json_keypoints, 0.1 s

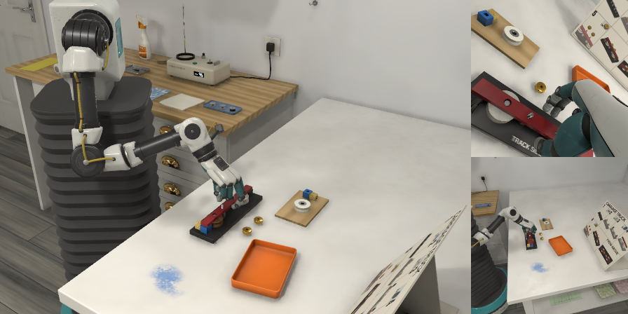R 396 -364 57, 0 0 -100, 81 -58 0, 39, tips 15 20 125, 24 74 125, 6 74 125, -10 40 66, -21 39 60. Base. Camera 364 -1542 825, 4 88 -47, 100 -4 1
{"arm": {"points": [396.3, -363.6, 176.8, 372.2, -347.0, 56.8, 420.1, -381.2, 56.8], "thumb": [14.7, 19.9, 124.7], "index": [24.0, 73.9, 125.2], "middle": [6.1, 73.6, 125.2], "ring": [-10.4, 40.3, 65.6], "little": [-21.0, 39.2, 59.7]}, "base": [0.0, 0.0, 0.000]}

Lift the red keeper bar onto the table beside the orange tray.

{"arm": {"points": [396.8, -363.9, 169.5, 372.7, -347.3, 49.4, 420.7, -381.6, 49.6], "thumb": [14.8, 19.3, 124.3], "index": [24.0, 74.7, 125.2], "middle": [6.0, 74.4, 125.2], "ring": [-10.4, 40.6, 65.7], "little": [-20.8, 39.3, 59.8]}, "base": [0.2, -0.1, 0.000]}
